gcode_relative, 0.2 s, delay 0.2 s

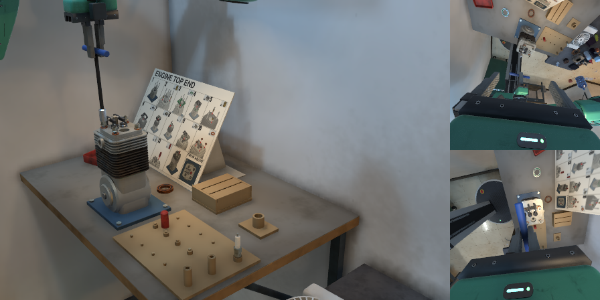R 373 -64 403, 0 0 -100, 97 -24 0, 13. L 604 -60 558, -55 -7 -83, -1 -100 9, 110. Base. Camera -347 -987 610, 74 56 -38, 60 -80 -1

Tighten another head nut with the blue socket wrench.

T1 G91 G1 X-0.4 Y0.2 Z-2.8 A0.0 B0.0 C0.0 S0.3
